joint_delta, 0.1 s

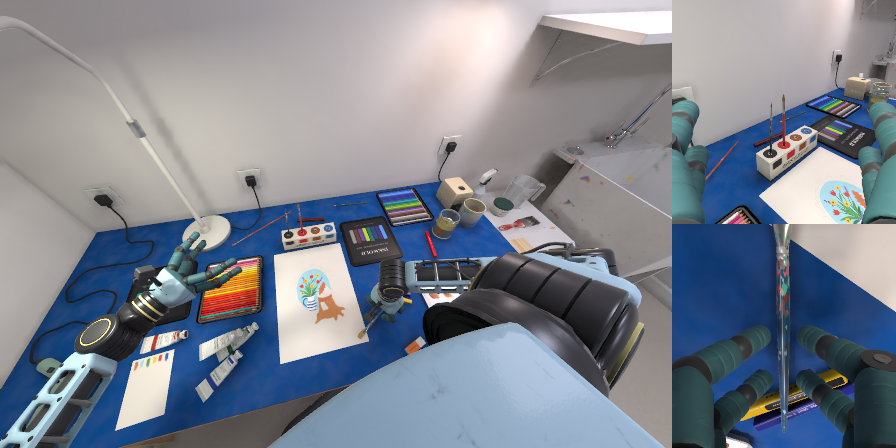R joints -24 64 -25 125 33 -72 37, 249 -312 31, 2 -9 -100, 98 17 0, 17, tips 19 -17 131, 19 16 131, -19 17 131, -19 -17 131. L joints 26 40 -46 94 142 -31 -8, 521 24 275, 38 -93 0, -93 -38 0, 112, tips 19 66 131, 19 -66 131, -19 -66 131, -19 66 131. Torso joints 763. Base. Head -34 49. Camera 117 -45 720, 54 -37 -75, -56 -83 0

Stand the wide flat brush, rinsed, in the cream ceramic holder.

R500496497493496504498499t500500500i500500500m500500500r500501499 B500500500
